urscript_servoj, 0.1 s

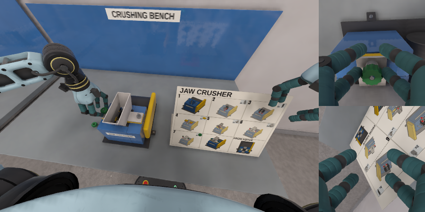R joints 144 81 -109 121 116 -115 15, 331 -332 314, 0 -1 -100, 87 49 0, 36, tips 19 -26 131, 19 26 131, -19 26 131, -19 -26 131. L joints -38 105 46 129 -76 88 44, 366 285 180, 0 0 -100, 100 -9 0, 14, tips 19 16 130, 19 -14 130, -19 -21 132, -19 21 132. Torso joints 637. Camera 127 7 549, 60 5 -80, 9 -100 0
servoj([2.5119, 1.4110, -1.8972, 2.1128, 2.0226, -2.0078, 0.2594]) # right
rq_move(172) # right
set_thumb([0.019, -0.026, 0.131]) # right
set_index([0.019, 0.026, 0.131]) # right
set_middle([-0.019, 0.026, 0.131]) # right
set_ring([-0.019, -0.026, 0.131]) # right
servoj([-0.6633, 1.8384, 0.8043, 2.2445, -1.3310, 1.5318, 0.7618]) # left
rq_move(223) # left
set_thumb([0.019, 0.016, 0.130]) # left
set_index([0.019, -0.014, 0.130]) # left
set_middle([-0.019, -0.021, 0.132]) # left
set_ring([-0.019, 0.021, 0.132]) # left
set_torso([0.637])

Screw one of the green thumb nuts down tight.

rq_move(171) # right
set_thumb([0.019, -0.026, 0.132]) # right
servoj([-0.6828, 1.8764, 0.8110, 2.2156, -1.3190, 1.5103, 0.3225]) # left
rq_move(211) # left
set_thumb([0.019, 0.018, 0.131]) # left
set_index([0.019, -0.018, 0.131]) # left
set_middle([-0.019, -0.016, 0.132]) # left
set_ring([-0.019, 0.016, 0.131]) # left
